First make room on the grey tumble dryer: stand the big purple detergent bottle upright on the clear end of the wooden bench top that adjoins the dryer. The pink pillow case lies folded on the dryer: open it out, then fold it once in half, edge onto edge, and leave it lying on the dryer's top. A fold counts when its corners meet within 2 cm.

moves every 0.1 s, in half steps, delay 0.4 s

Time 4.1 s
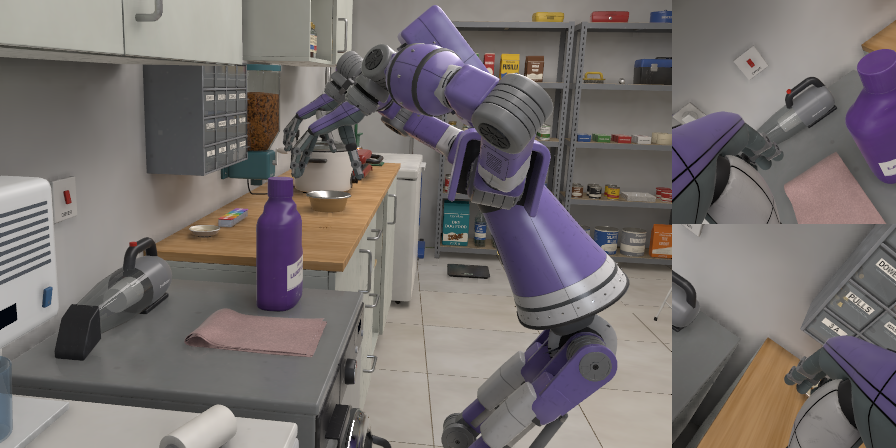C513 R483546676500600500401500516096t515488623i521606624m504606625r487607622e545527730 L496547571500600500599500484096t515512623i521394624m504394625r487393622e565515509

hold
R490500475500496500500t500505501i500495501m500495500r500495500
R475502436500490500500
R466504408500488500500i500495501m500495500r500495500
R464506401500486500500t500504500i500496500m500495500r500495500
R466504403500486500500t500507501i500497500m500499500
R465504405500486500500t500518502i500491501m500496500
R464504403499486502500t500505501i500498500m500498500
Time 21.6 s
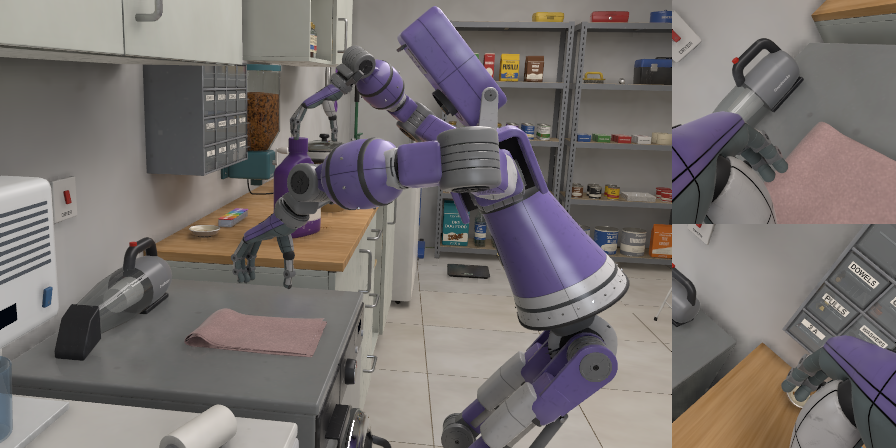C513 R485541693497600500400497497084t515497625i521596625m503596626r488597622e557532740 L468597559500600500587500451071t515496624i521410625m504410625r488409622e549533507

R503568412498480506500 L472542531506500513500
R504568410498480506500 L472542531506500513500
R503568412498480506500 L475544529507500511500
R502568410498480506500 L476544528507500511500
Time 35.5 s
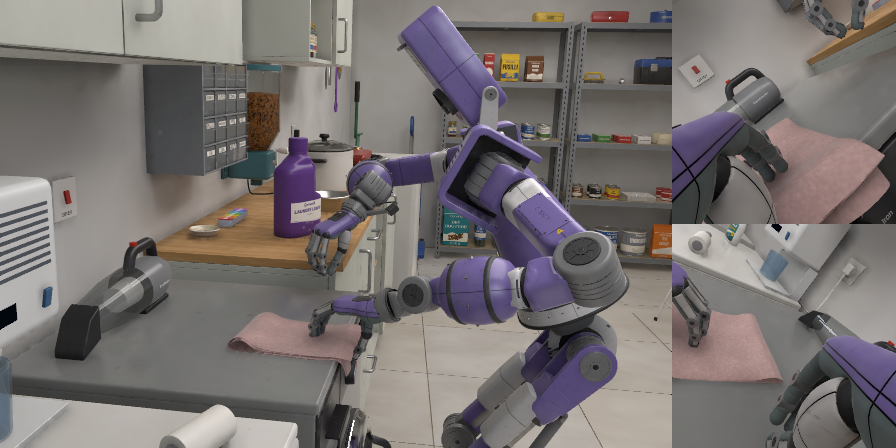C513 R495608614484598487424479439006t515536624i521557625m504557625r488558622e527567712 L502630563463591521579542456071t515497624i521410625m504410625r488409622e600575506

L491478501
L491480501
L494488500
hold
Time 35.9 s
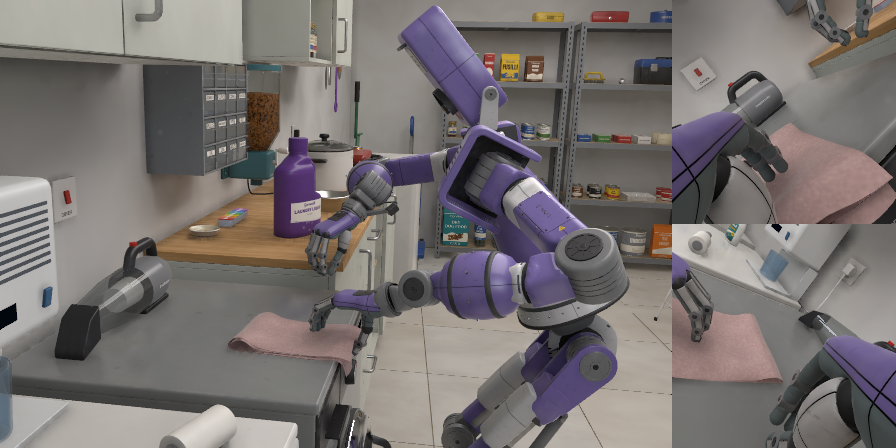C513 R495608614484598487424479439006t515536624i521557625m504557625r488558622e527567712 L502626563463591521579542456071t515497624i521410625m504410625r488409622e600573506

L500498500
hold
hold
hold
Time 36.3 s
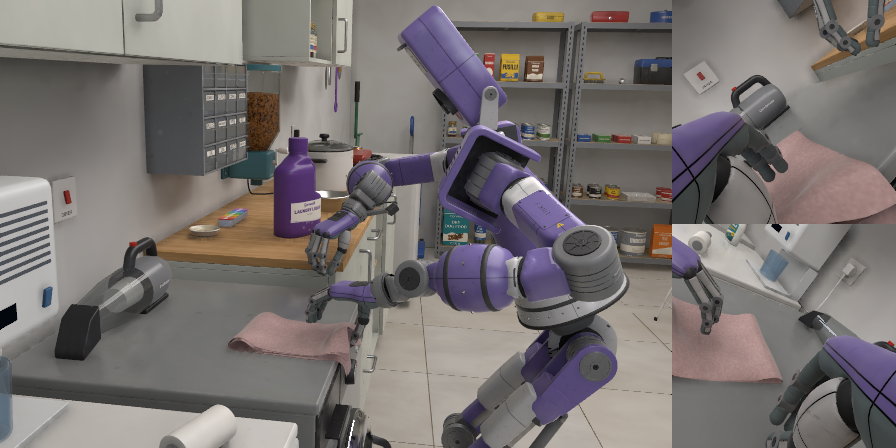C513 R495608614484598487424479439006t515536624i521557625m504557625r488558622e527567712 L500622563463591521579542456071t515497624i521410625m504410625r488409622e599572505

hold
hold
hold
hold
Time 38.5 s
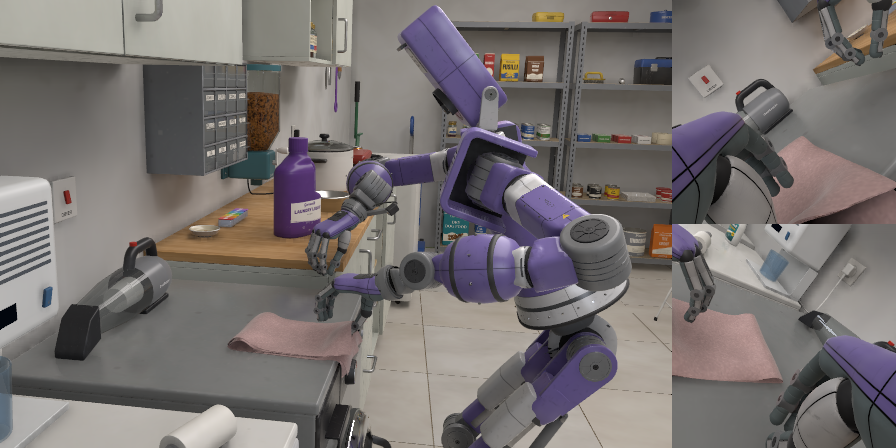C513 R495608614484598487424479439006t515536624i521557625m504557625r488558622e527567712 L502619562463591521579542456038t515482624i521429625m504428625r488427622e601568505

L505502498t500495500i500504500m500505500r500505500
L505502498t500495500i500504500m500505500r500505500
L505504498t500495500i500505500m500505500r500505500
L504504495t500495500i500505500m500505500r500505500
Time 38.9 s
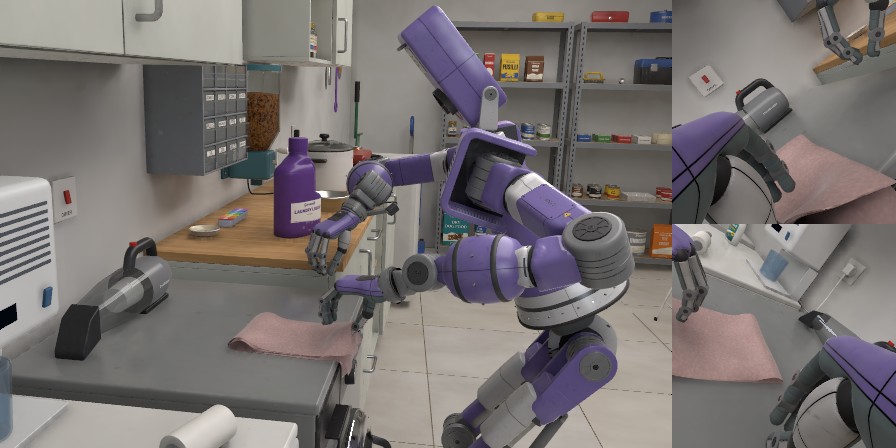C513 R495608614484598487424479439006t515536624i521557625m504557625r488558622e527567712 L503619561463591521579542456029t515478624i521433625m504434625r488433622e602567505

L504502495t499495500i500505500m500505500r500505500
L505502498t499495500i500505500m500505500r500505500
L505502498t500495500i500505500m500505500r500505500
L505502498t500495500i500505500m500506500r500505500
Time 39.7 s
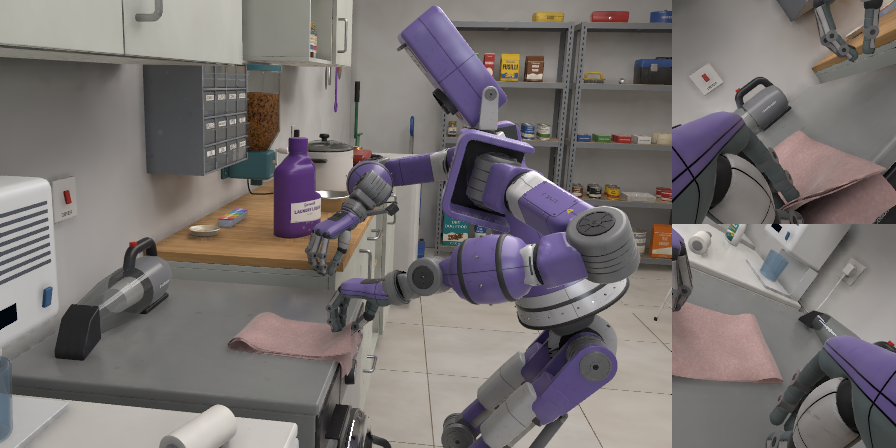C513 R495608614484598487424479439006t515536624i521557625m504557625r488558622e527567712 L505620560463591521579542456004t515465625i521445626m504447626r488446622e604565505

Lt501487496i499508497m500505497
Lt503471487i498517492m501510494
Lt506458476i497525487m502515491
Lt507455473i497527485m502515491
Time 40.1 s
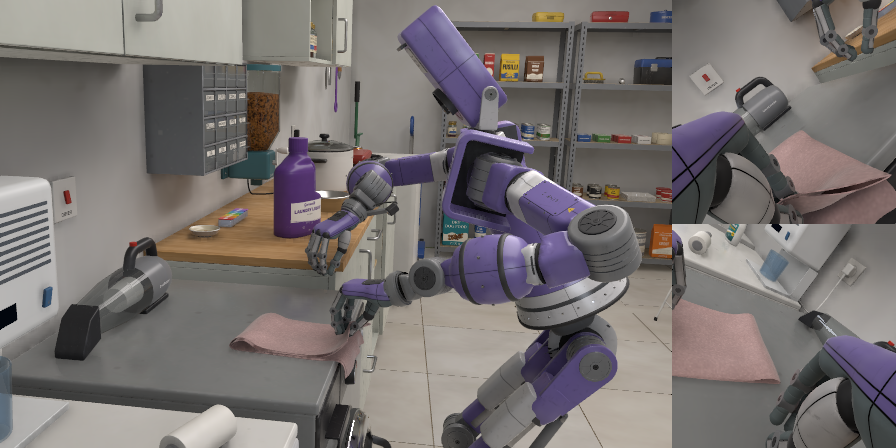C513 R495608614484598487424479439006t515536624i521557625m504557625r488558622e527567712 L506620560463591521579542456000t515464626i521449626m504451627r488452622e604564505

Lt507456474
hold
hold
hold
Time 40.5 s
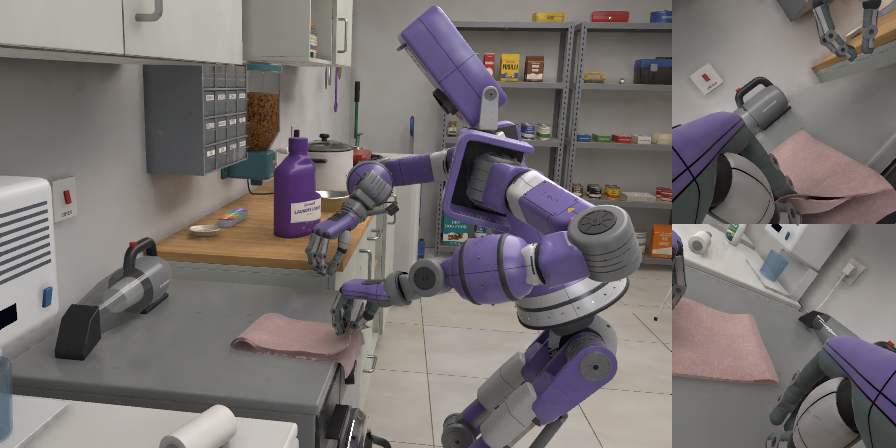C513 R495608614484598487424479439006t515536624i521557625m504557625r488558622e527567712 L506620560463591521579542456000t515462625i521449626m504451626r488453622e604564505

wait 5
L492480499498502495500
L481456500493504491500
L472438503492504487500m503514492e462484487
L466430505491504484500e462506487
L462422506493502485500e449520489
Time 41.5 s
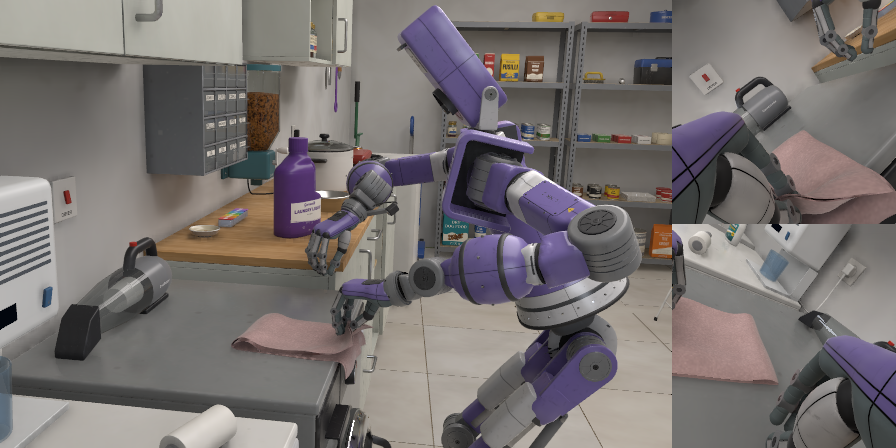C513 R495608614484598487424479439006t515536624i521557625m504557625r488558622e527567712 L506620560463591521579542456000t515461625i522449626m503452626r488453622e604564505

L458422506494498487500
L451424506496490492500
L447430507497484497500
L443432506498482499500
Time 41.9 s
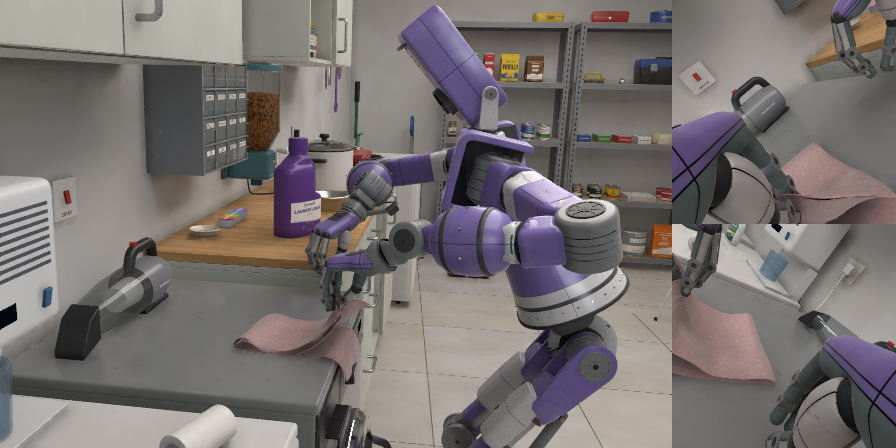C513 R495608614484598487424479439006t515536624i521557625m504557625r488558622e527567712 L500607560474595516582531451000t515461625i522449626m503452626r488453622e597561502

L441434505498480499500
L436442501499476502500
L432450500501470503500
L430460495501466504500
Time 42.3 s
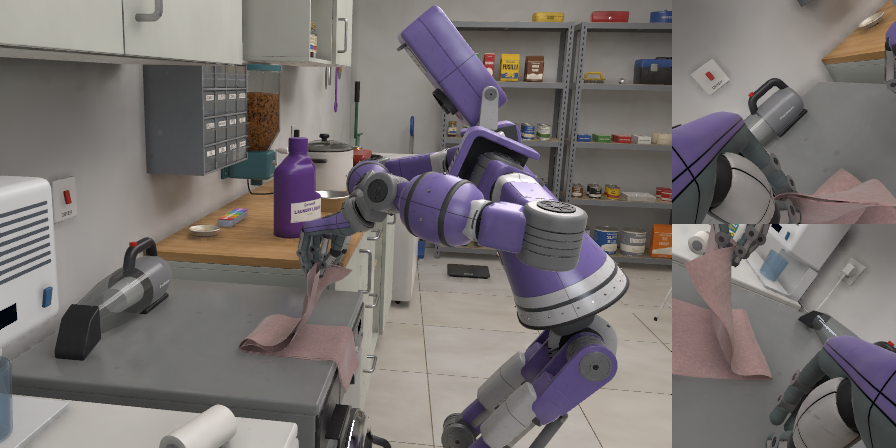C513 R495608614484598487424479439006t515536624i521557625m504557625r488558622e527567712 L489590562478597511587525457000t515461625i522449626m503452626r488453622e581560500

L427466492501464504500
L427476485499464504500
L424484480499464504500
L424494474499464502500
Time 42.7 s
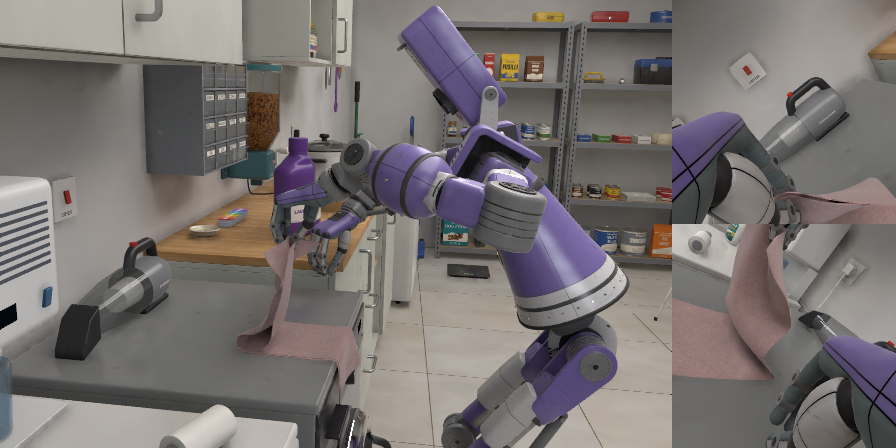C513 R495608614484598487424479439006t515536624i521557625m504557625r488558622e527567712 L475578562476597507594525475000t515461625i522449626m503452626r488453622e565553500

L424504467500464500500e440484526
L425510461500464500500
L428514462501466498500
L453508475498478499500
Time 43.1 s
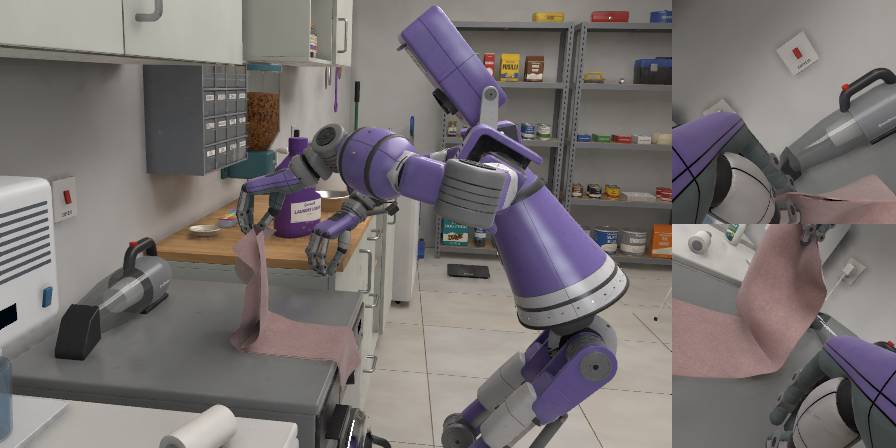C513 R495608614484598487424479439006t515536624i521557625m504557625r488558622e527567712 L459573558473596500596527501000t515461625i522449626m503452626r488453622e550545504

L486506491498492499500
hold
hold
R500500500 L500502500499500502500
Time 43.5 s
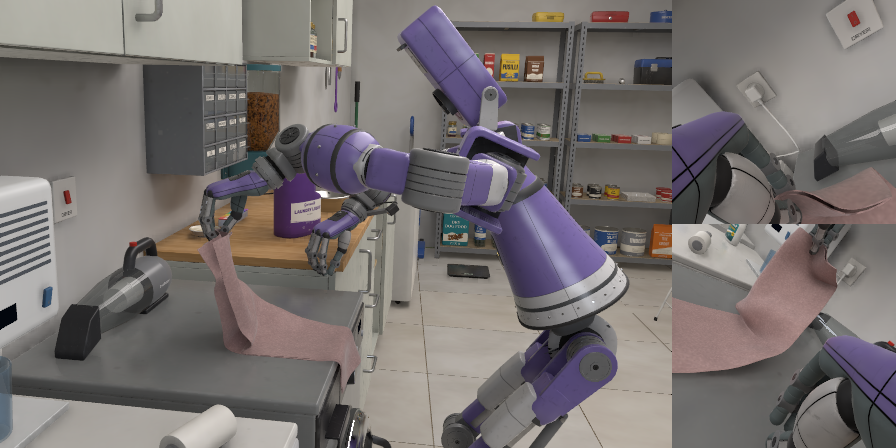C513 R495608614484598487424479439006t515536624i521557625m504557625r488558622e527567712 L444575551475597495594526523000t516461625i522449626m503452626r488453622e538541511

hold
L500500500500500500500
hold
hold
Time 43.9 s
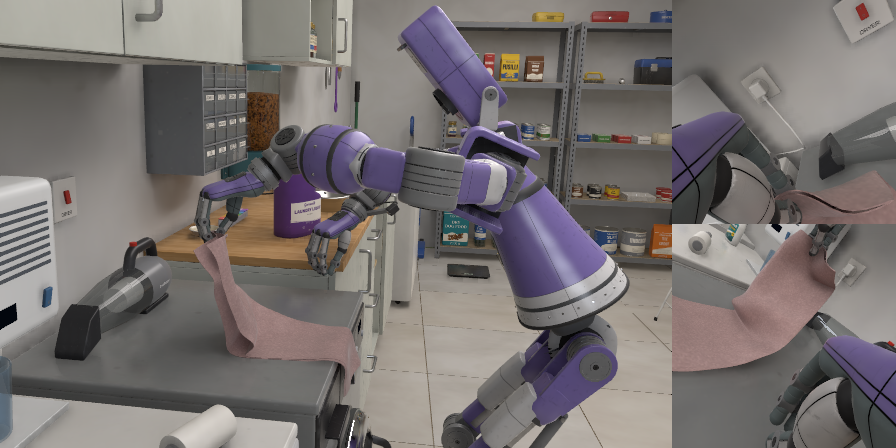C513 R495608614484598487424479439006t515536624i521557625m504557625r488558622e527567712 L443576550475597493593526527000t516461625i522449626m503452626r488453622e536541512

hold
hold
hold
hold
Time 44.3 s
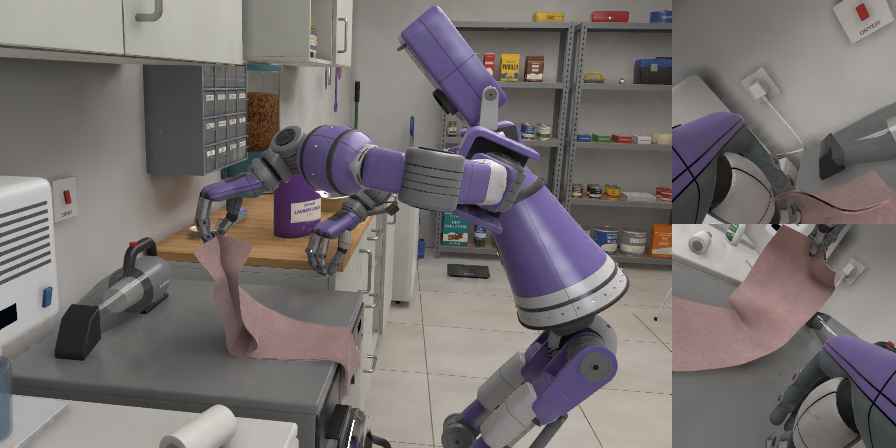C513 R495608614484598487424479439006t515536624i521557625m504557625r488558622e527567712 L442576550475597493593526527000t516461625i522449626m503452626r488453622e536541511

hold
hold
hold
hold
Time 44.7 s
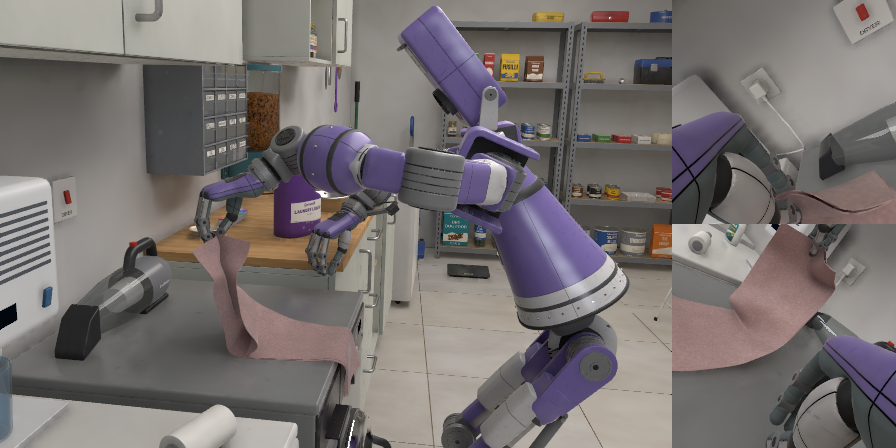C513 R495608614484598487424479439006t515536624i521557625m504557625r488558622e527567712 L442576550475597493593526527000t516461625i522449626m503452626r488453622e536541511

hold
hold
hold
R500500494
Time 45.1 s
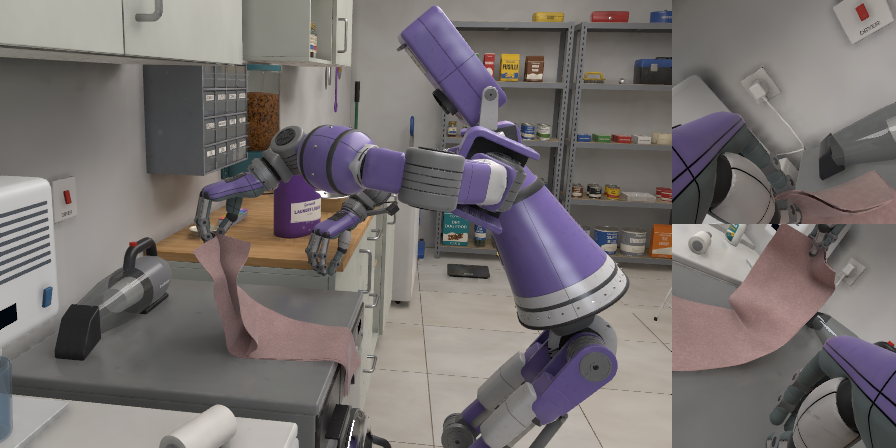C513 R495608614484598487424479439006t515536624i521557625m504557625r488558622e527567712 L442576550475597493593526527000t516461625i522449626m503452626r488453622e536541511

R499508461
R498516427
R499518411499500502500
R500518409
R500518409499500504500
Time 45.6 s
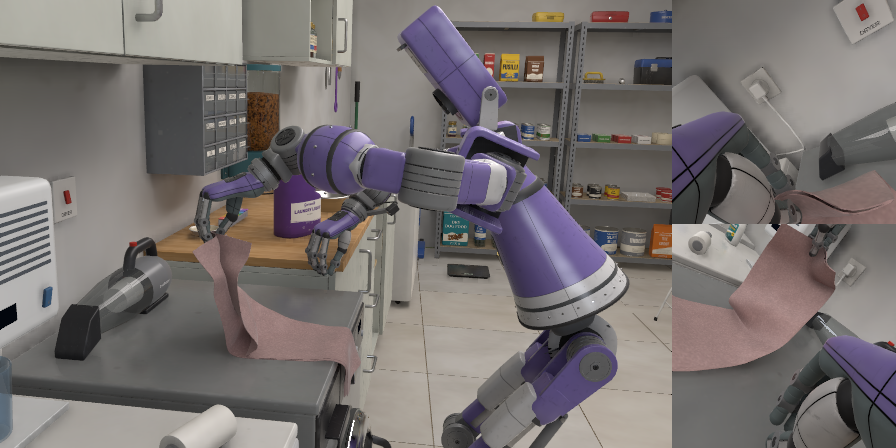C513 R495608614484598487424479439006t515536624i521557625m504557625r488558622e526567711 L442576550475597493593526527000t516461625i522449626m503452626r488453622e536541511

R499518411
R499518411497500501500
R499518411
R500524422497500501500
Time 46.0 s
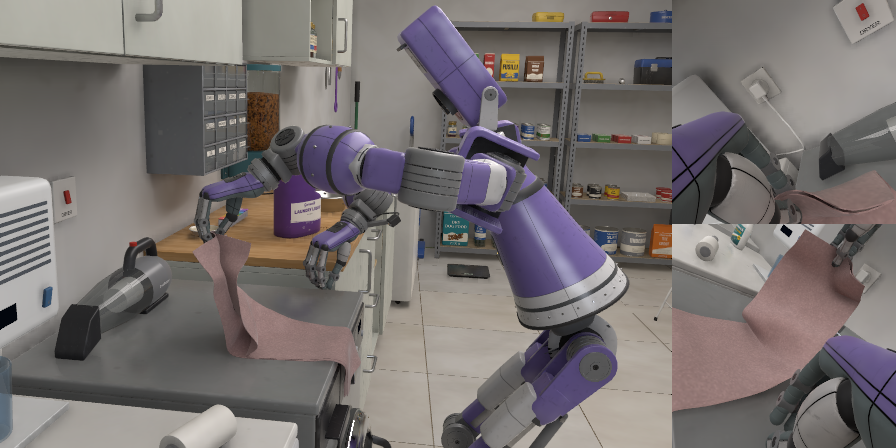C513 R495611596483598486424479439006t515536624i521557625m504557625r488558622e520572694 L442576550475597493593526527000t516461625i522449626m503452626r488453622e536541512

R500530434
R498536457
R497538478499500502500
R498532489e511526491
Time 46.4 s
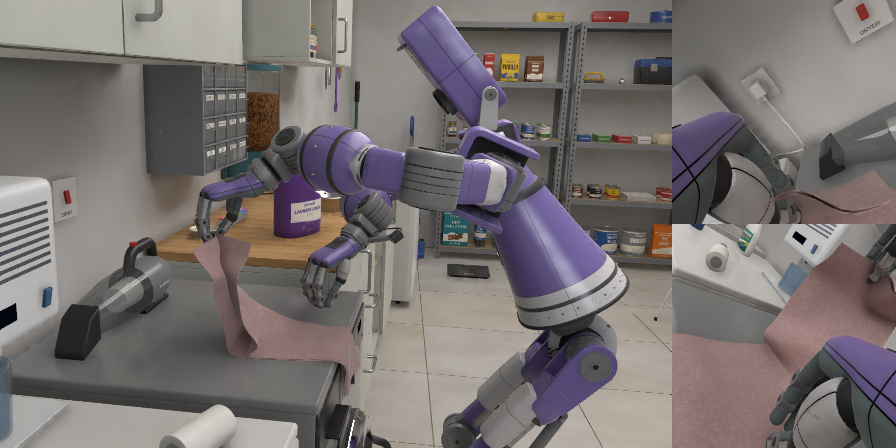C513 R494615577482597486424477439006t515536624i521557625m504557625r488558622e518575675 L442576550475597493593526527000t516461625i522449626m503452626r488453622e536541512

R500522494e510526495
R501512498e507516498
R500504500
hold
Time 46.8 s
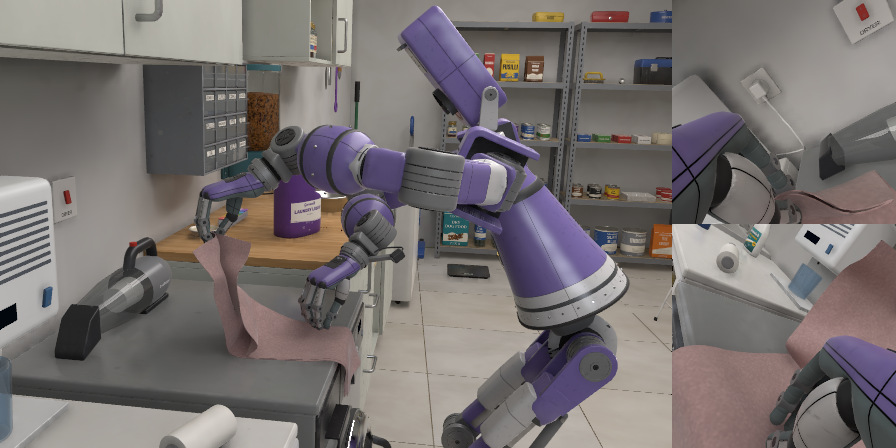C513 R494623566482597485424477439006t515536624i521557625m504557625r488558622e520579665 L442576550475597493593526527000t516461625i522449626m503452626r488453622e536541512

Rt500498501
hold
Rt501498501
Rt501497501
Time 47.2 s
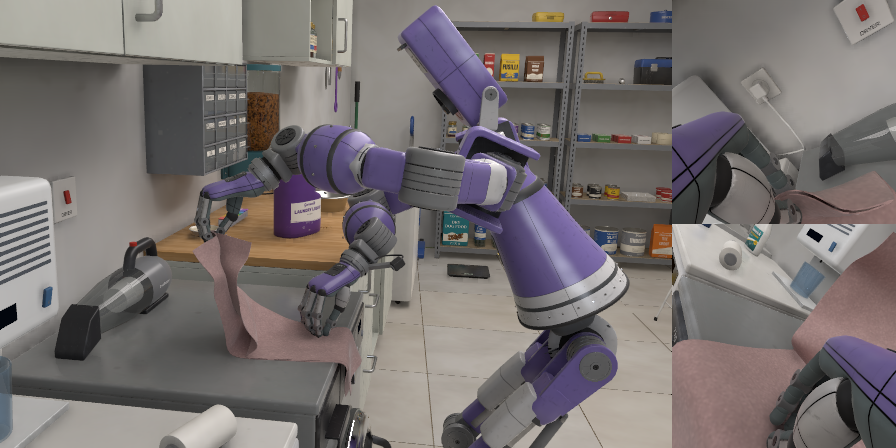C513 R494625565481597485424476439005t515538624i521557625m504557625r488558622e521582664 L443575550475596493593526527000t516461625i522449626m503452626r488453622e536541511

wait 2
Rt501497501
hold
Rt501496501
R499504502500498500500 L499500497
R499504515500494500500 L484506486500496500500
R500504532500490500500 L467510472500494500500
R498504542500488500500e499508551 L459514465500492500500
R498504544500488500500t499495501e503510552 L458514462500492500500
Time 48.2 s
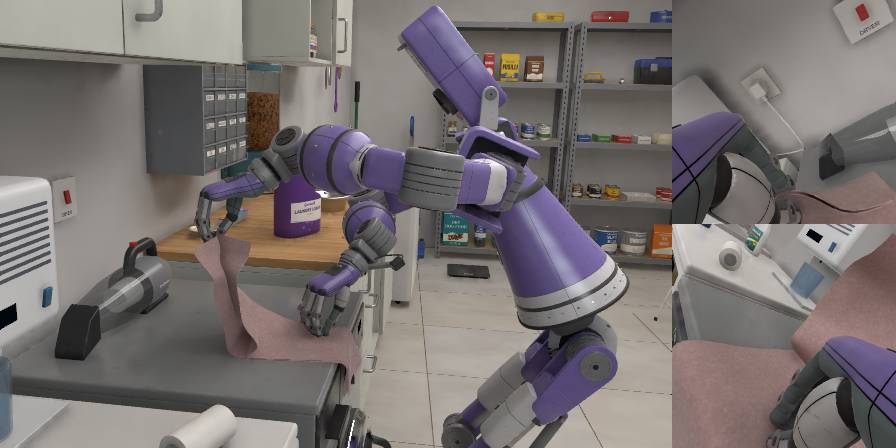C513 R494625565481597485425476439005t515537624i521557625m504557625r488558622e521582664 L443576550475597493593526526000t516461625i522449626m503452626r488453622e536541512

R500504542500488500500 L459512465500492500500
R500504542500488500500t498495501 L464514464500492500500
R496504549501484498500t498495501 L490522463501482496500
R492504559503482499500 L522528461505472493500
